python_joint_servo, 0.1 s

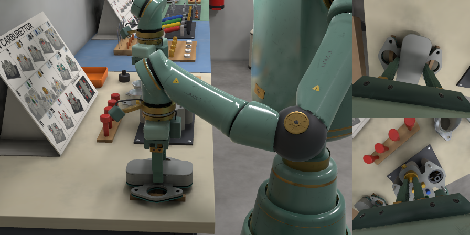R joints 97 33 -107 113 -121 89 -87, 403 -117 116, 0 0 -100, -62 -78 0, 13. L joints 44 31 -50 103 97 -131 83, 439 175 41, 0 0 -100, -28 -96 0, 60. Torso joints 372. Base. Camera 590 1008 529, -20 -89 -40, -98 22 -1
right.servo_j([1.694, 0.573, -1.863, 1.980, -2.115, 1.555, -1.514])
right.gripper.move(0.013)
left.servo_j([0.775, 0.541, -0.877, 1.799, 1.701, -2.288, 1.444])
left.gripper.move(0.060)
torso.move(0.372)
base.move(0.000, 0.000, 0.000)

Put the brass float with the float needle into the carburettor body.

right.servo_j([1.679, 0.569, -1.870, 1.972, -2.127, 1.542, -1.509])
right.gripper.move(0.009)
left.servo_j([0.776, 0.541, -0.877, 1.801, 1.704, -2.290, 1.446])
left.gripper.move(0.054)
